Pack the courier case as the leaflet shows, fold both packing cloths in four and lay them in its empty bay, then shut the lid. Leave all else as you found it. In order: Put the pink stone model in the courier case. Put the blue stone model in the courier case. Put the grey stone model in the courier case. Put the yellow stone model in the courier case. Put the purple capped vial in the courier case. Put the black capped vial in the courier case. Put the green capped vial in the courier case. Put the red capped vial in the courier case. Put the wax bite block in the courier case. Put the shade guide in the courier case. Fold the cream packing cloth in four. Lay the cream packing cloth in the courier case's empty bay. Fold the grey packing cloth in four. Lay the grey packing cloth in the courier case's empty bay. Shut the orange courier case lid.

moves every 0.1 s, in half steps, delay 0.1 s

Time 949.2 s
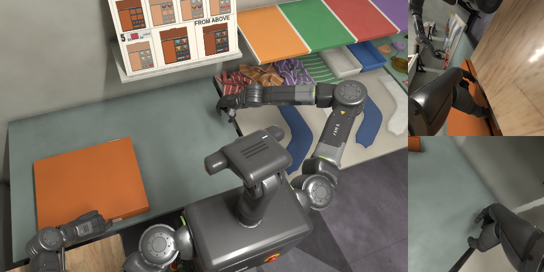C559 R540750424504599490429510570025t514519624i515574625m506544574r490540566l479539559e627674393 L426757309486592537406500465053t515501626i516411626m506455563r490457556l478458551e436699218

L496504504i500514500
hold
L496500502
hold
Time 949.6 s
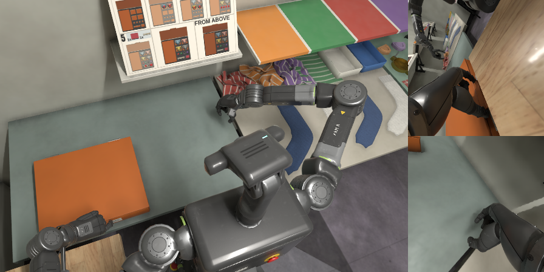C559 R540750424504599490429509570025t514519624i515574625m506544574r490540566l479539559e627674393 L426758309486592537406500465053t516501626i516411626m506455563r490457556l478458551e436699218

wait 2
L496498504
L496500504498498500500
hold
L498500504500500500500
hold
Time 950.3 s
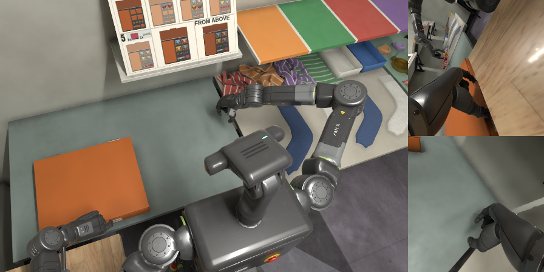C559 R540750424504599490429509570025t514519624i515574625m506544574r490540566l479539559e627674393 L426758309487592536406500465053t515502626i516411626m506455563r490457556l478458551e436699218

L496500504
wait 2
Rt501494500i500506500 Lt500496500i500507500
Rt501488500i500511500 Lt500499500i500500501
Rt500483500i500516500 Lt500501500i500499500
Rt500482500i500518500 Lt500502500i500499500
